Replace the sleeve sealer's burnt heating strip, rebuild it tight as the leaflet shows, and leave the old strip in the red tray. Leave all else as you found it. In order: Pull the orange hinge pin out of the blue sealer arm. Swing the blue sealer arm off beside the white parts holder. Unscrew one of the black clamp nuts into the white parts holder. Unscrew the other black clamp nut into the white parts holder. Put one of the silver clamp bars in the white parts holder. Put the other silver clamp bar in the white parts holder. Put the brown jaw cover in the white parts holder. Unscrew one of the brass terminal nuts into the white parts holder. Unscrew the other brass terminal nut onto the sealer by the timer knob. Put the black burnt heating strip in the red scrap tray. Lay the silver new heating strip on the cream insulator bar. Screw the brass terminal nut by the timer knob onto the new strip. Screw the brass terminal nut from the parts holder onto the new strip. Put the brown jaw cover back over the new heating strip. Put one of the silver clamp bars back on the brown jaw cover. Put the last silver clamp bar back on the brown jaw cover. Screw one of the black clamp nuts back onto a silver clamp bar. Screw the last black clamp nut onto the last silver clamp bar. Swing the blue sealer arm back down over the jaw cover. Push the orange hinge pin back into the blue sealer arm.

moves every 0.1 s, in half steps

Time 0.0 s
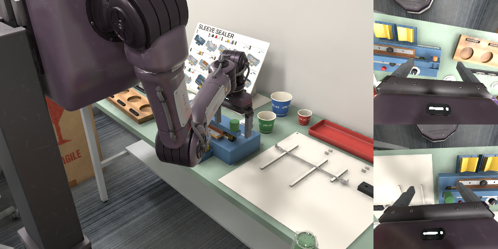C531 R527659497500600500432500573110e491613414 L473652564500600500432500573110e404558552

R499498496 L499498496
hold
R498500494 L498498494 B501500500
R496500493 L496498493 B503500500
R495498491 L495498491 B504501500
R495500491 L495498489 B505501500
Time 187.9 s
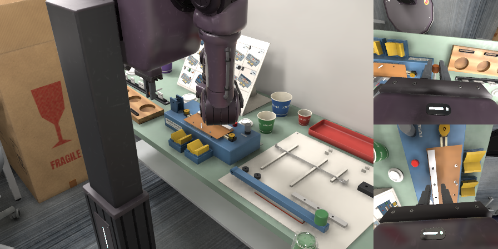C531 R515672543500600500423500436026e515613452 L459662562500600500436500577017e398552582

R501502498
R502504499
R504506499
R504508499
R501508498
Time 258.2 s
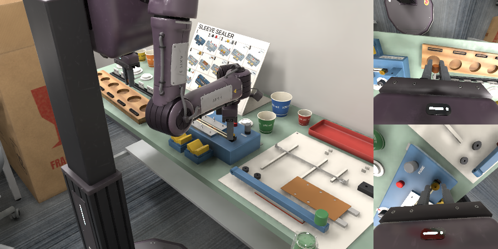C531 R527676516501600500487500401029e484612443 L436659586500600500436500577017e375550605

R501502498500524500500
R499504498500548500500
R500502500502570499500
R501500502502586499500
R502500501500592500500
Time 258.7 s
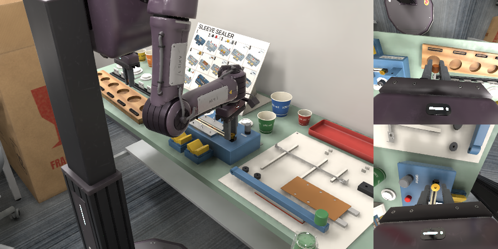C531 R528677516500600500433500426029e483611442 L436659586500600500436500577017e375550605

R502498501500592500500
R502498499500592500500
R503500497502590499500
R503500497502576499500
R504500499500558500500
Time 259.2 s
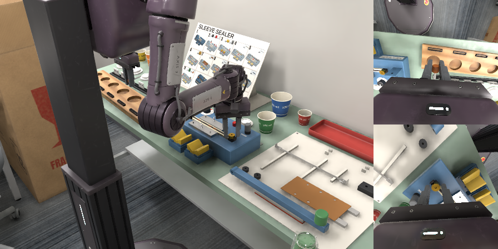C531 R529677516500600500400500496029e480611441 L436659586500600500436500577017e375550605

R502500499500532500500
hold
R501498496500500500500
hold
R499500498500500500471
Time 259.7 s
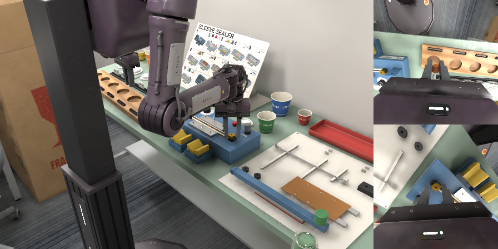C531 R529677517500600500400500506029e480611441 L436659586500600500436500577017e375550605

R499500498
hold
hold
hold
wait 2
L501498498
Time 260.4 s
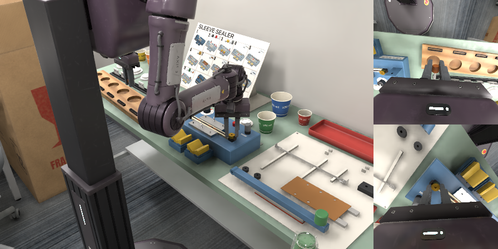C531 R529677517500600500400500506021e480611441 L436659586500600500436500577017e375550605

hold
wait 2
R501500496500480500500
R499500496500460500500
R499500496500442500500
R496500495500430500500
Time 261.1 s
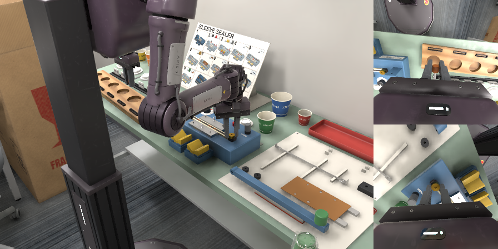C531 R528677517500600500402500479021e481611441 L437659586500600500436500577017e375550605

R496500495500424500500
R498500494500424500500
R498498494500424500500
R498498494500424500500
R498498492500424500500
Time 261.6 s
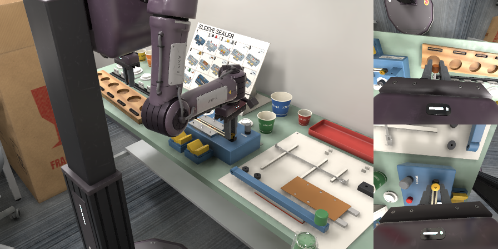C531 R528677516500600500441500419021e483612442 L437659586500600500436500577017e375550605

R500500492500428500500
R500498494500438500500
R500498494500452500500
R500498494499474498500
R501498496499492498500
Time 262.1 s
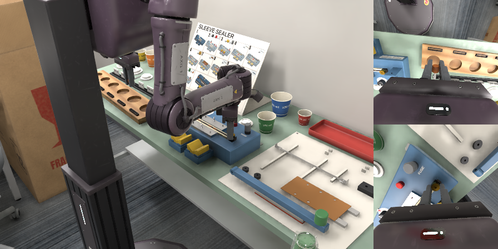C531 R527677516500600500487500401021e485612443 L437659586500600500436500577017e375550605

hold
hold
R501498496500502500514
R501498496500502500508
hold
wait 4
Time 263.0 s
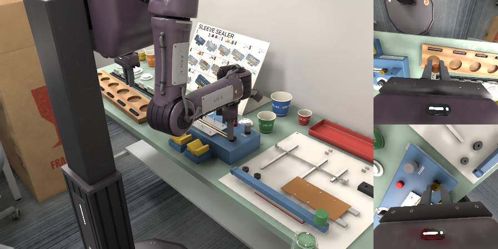C531 R527677516500600500488500401025e485612443 L437659586500600500436500577017e375550605

hold
hold
R499500498
hold
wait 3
R499502498
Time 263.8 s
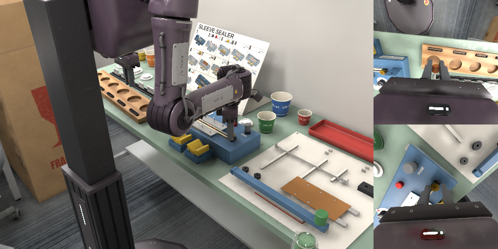C531 R527677515500600500487500401029e485612443 L437659586500600500436500577017e375550605

R499504498
hold
hold
R499498498500524500500
R500498500500550500500
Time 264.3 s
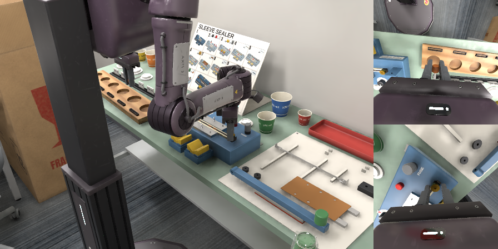C531 R528678516500600500485500401029e485612443 L437659586500600500436500577017e375550605

R500500500502570499500
R501500502502586499500
R502500501500592500500
R502498501500592500500
R502498499500592500500
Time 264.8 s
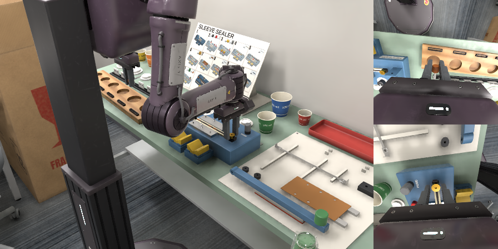C531 R528678517500600500416500446029e482611442 L436659586500600500436500577017e375550605

R503500497500590500500
R503500497500578500500
R501500498502558499500
R501500498501532498500
hold
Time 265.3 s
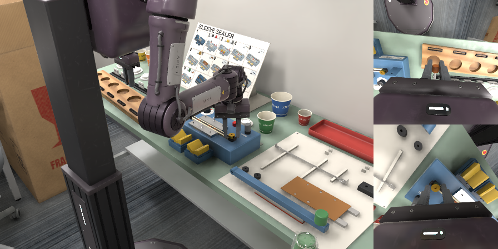C531 R529678516501600500400501506029e481611441 L436659586500600500436500577017e375550605

R499498498500500500500
hold
R499500498500498500471
hold
R501500498500500500500
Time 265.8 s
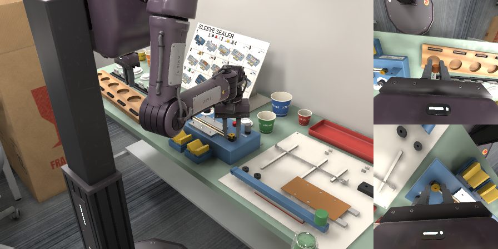C531 R529678517501600500400501505029e481611441 L437659586500600500436500577017e375550605

hold
hold
hold
hold
hold
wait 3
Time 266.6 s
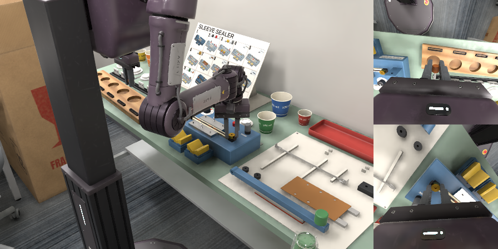C531 R529678517501600500400501506021e481611441 L436659586500600500436500577017e375550605

hold
R499498496500480500500
R499498496500460500500
R497498497500444500500
R497498497500430500500
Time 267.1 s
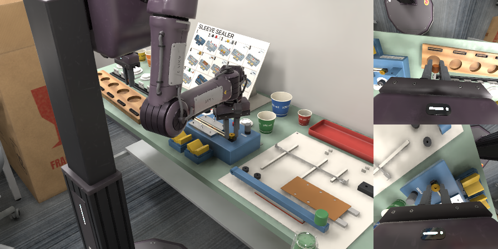C531 R528678517501600500404501472021e482611441 L437659586500600500436500577017e375550605

R496500495500426500500
R496500495500426500500
R496500493500424500500
R496500493500424500500
R498500492500426500500
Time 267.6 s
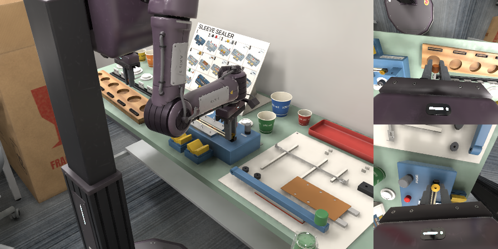C531 R528678516501600500447501415021e484611441 L437659586500600500436500577017e375550605

R498500492498428501500
R498500492498438501500
R498498492500454500500
R498498494500474500500
hold
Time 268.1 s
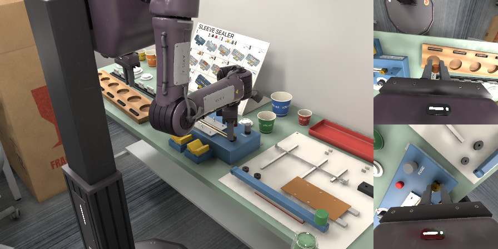C531 R527678516500600500488501401021e486612442 L437659586500600500436500577017e375550605

hold
hold
R499500496500500500500 L499494496
hold
hold
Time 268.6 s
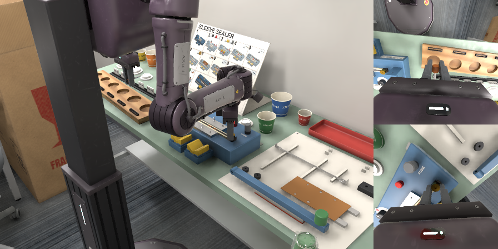C531 R527678516500600500489500401021e486612443 L436658586500600500436500577017e375550605

hold
R499500496500502500514
R499500496500502500508
hold
hold
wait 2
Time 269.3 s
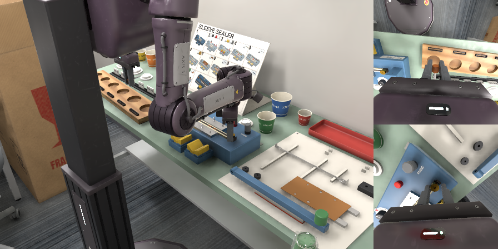C531 R527678515500600500489500401029e486612442 L436658586500600500436500577017e375550605

hold
hold
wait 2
R499498498
R499492498500502500500
R501490498
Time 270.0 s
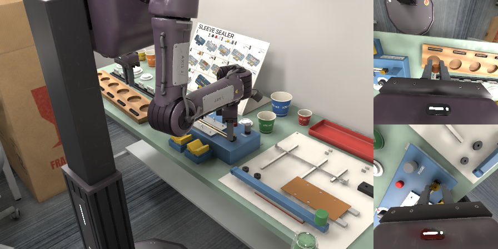C531 R527677516500600500488500401029e486612443 L436658586500600500436500577017e375550605

hold
hold
R499500496500504500500
R499502498500524500500
R500502500500548500500
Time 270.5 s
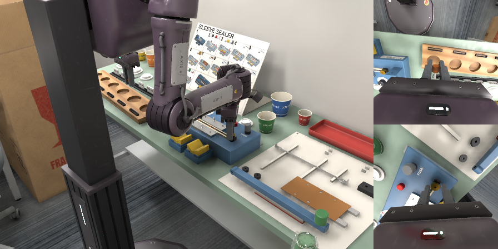C531 R527677516500600500475500403029e485612443 L436658586500600500436500577017e375550605

R500502500500570500500
R500500500502586499500
R502500499502592499500
R504500499500592500500
R504500499500592500500
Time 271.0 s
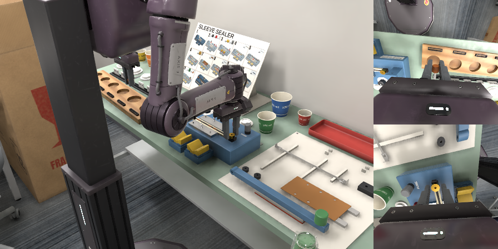C531 R528677516500600500411500453029e482611442 L436658586500600500436500577017e375550605

R504500499500590500500
R504498499500576500500
R501498498500558500500
R501498498499532498500
R501500498499510498500
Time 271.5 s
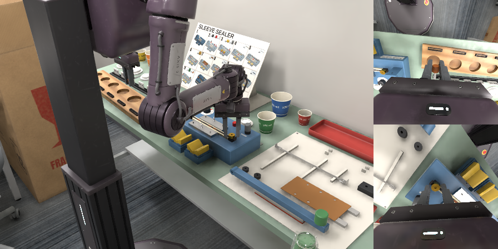C531 R529677516501600499400501506029e481611441 L436658586500600500436500577017e375550605

hold
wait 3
R499500498
R499502498
hold
hold
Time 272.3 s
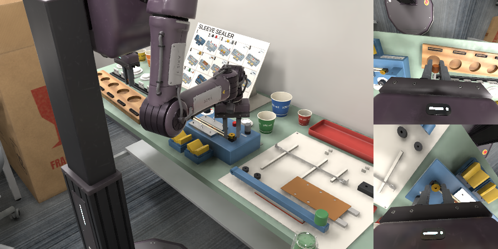C531 R529678516501600499400501506029e481611441 L436658586500600500436500577017e375550605

hold
R499500496502500499471
hold
hold
hold
hold
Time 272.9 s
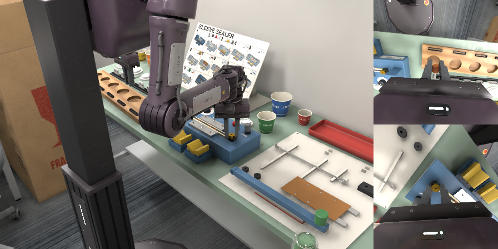C531 R529678516501600500400501506021e481611440 L436658586500600500436500577017e375550605

hold
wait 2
R499500498500480500500
R499500498500460500500
R498500499500442500500
R497500497500430500500
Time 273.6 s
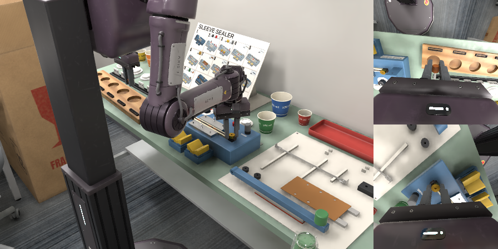C531 R528678516501600500402501478021e482611441 L436658586500600500436500577017e375550605

R495500497500426500500
R495500497498426501500
R497500497498426501500
R496500495500424500500
R496498495501424502500 L499498498
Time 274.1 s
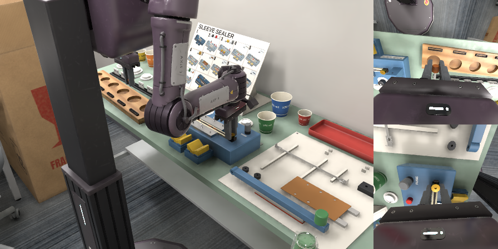C531 R528678516501600500441501419021e484612442 L437658586500600500436500577017e375550605

R496498495501428502500
R496498495500440500500
R496500495500454500500
R497500497500474500500
hold
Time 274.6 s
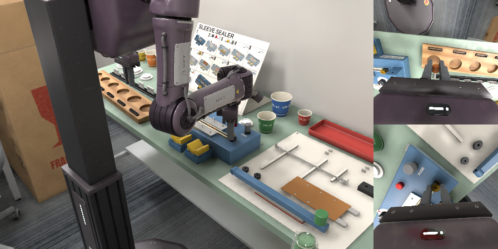C531 R528678516500600500487500401021e486612443 L437658586500600500436500577017e375550605

R497500497500500500500
hold
R499500498500500500500 L499494498
hold
hold
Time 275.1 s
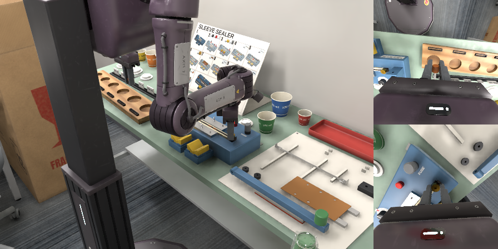C531 R528678516500600500488500401021e487612443 L436657586500600500436500577017e375550604

hold
R499500498500500500500 L499494498
hold
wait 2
R499500498500500500515
R499500498500500500508
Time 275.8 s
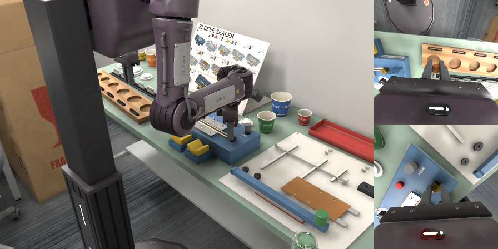C531 R528678516500600500489500401021e487612443 L436657586500600500436500577017e374549604

hold
hold
hold
hold
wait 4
R499494498500502500500
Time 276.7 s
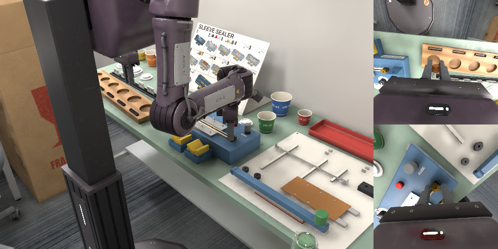C531 R528678516500600500489500401029e487612443 L436657586500600500436500577017e374549604

R501490496
hold
hold
hold
R499502498500524500500
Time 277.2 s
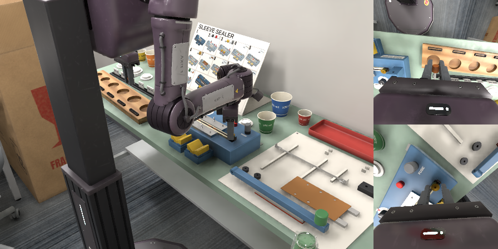C531 R528677516500600500488500401029e485612444 L436657586500600500436500577017e374549604

R498504499500550500500
R498502501502572499500
R501500502502586499500
R502500501500592500500
R502498501500594500500
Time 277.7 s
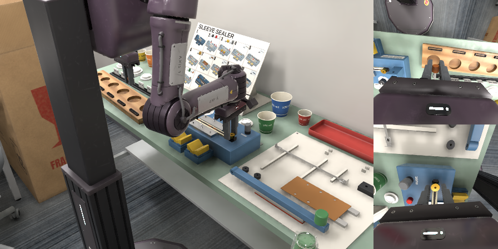C531 R528677516500600500427500432029e483612442 L436657586500600500436500577017e374549604

R502498499502592499500
R502500499502590499500
R503500497500576500500
R503498497500558500500
R501498498500532500500
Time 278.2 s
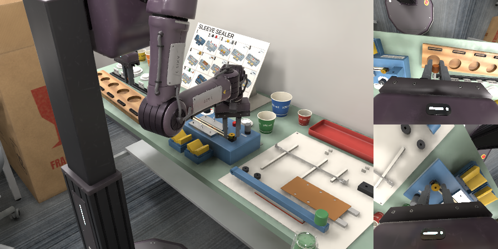C531 R529677517500600500400500501029e481611441 L436657586500600500436500577017e374549604

hold
hold
hold
hold
R501502498
R501504498
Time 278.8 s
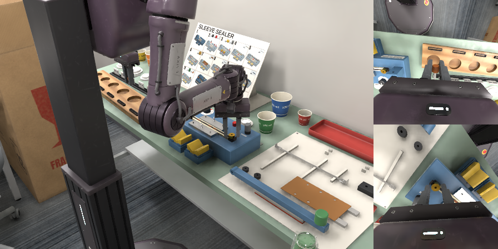C531 R529677517500600500400500505029e481611441 L436657586500600500436500577017e374549604

hold
hold
R499500498500500500471
hold
hold
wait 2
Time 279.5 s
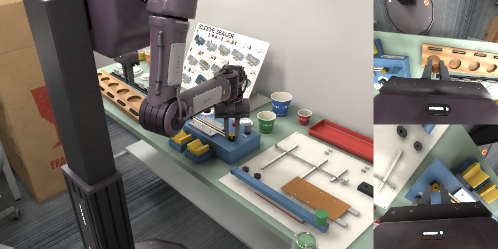C531 R529678517500600500400500505021e481611441 L436657586500600500436500577017e374549604

hold
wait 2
R499498496500482500500
R499498496500460500500
R499498496500442500500
R498498494500430500500
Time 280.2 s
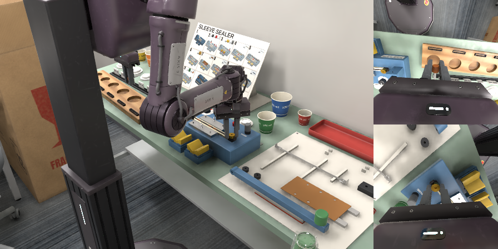C531 R528678517500600500401500485021e481611441 L436657586500600500436500577017e374549604

R498498494500426500500
R498498494500424500500
R498498494500424500500
R498498492500424500500
R498498492500424500500
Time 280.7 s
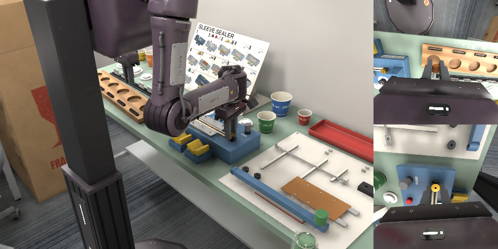C531 R528678516500600500440500420021e484612442 L436657586500600500436500577017e374549604

R498498492500426500500
R500498492500438500500
R500498494500452500500
R500498494500472500500
hold
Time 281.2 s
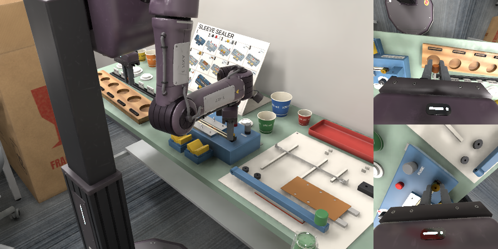C531 R527678516500600500487500401021e486612443 L436657586500600500436500577017e374549604

hold
R501498496500500500515
R501498496500500500508
hold
hold
hold
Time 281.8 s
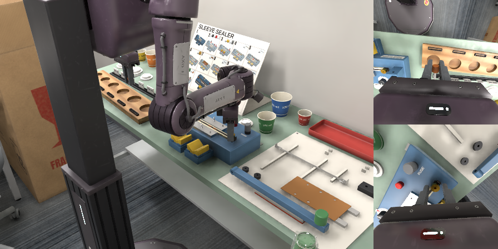C531 R528677515500600500488500401036e486612444 L436657586500600500436500577017e374549604

hold
hold
hold
R499500498500524500500
R500500500500550500500
R500500500502572499500
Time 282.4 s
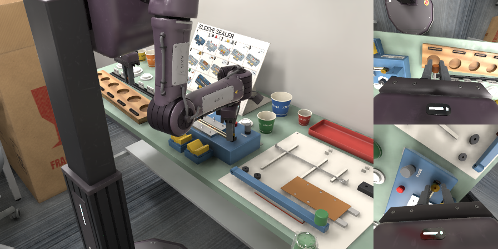C531 R527678516500600500469500405029e485612443 L436657586500600500436500577017e374549604

R502498501501586498500
R502498501500592500500
R502500499500592500500
R502500499500592500500
R504500499500590500500
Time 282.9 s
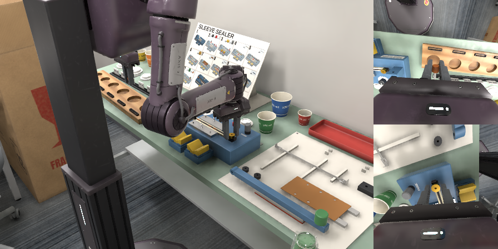C531 R528678516500600500408500461029e482611442 L436657586500600500436500577017e374549604

R504500499500576500500
R503498497499558498500
R501498498501532498500
R499500498502510499500
hold
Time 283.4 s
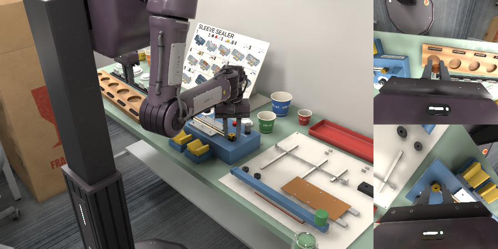C531 R529678516501600500400501506029e481611441 L436657586500600500436500577017e374549604

hold
R501498498500498500471
hold
R499498498500500500500
hold
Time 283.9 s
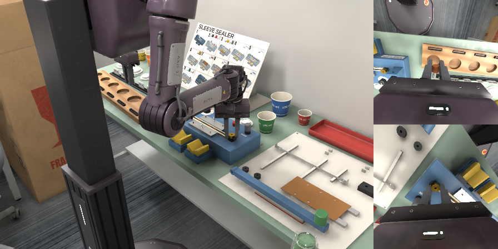C531 R529678517500600500400500506021e481611441 L436657586500600500436500577017e374549604

hold
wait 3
R501498498500480500500
R499498496500460500500
R499498496500444500500
R499498496500430500500
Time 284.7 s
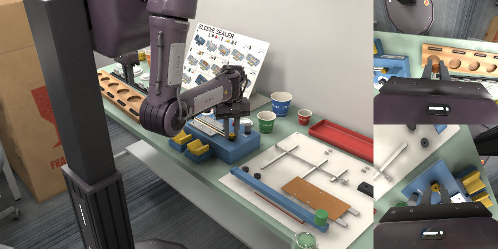C531 R528678517500600500402500479021e481611441 L436657586500600500436500577017e374549604

R499498496500424500500
R496496495500424500500
R496496495500424500500
R498496494500424500500
R498496494500424500500
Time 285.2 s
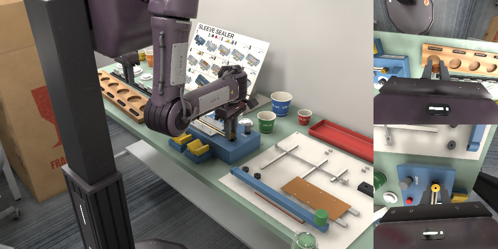C531 R528678516500600500435500424021e484612442 L437657586500600500436500577017e374549604

R498496492500428500500
R498496492500438500500
R498494492500452500500
R498494494500474500500
hold
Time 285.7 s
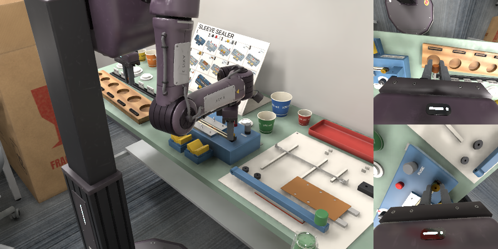C531 R527678516500600500487500401021e486612443 L437657586500600500436500577017e374549604

hold
hold
R499498496500500500500 L501494496
hold
hold
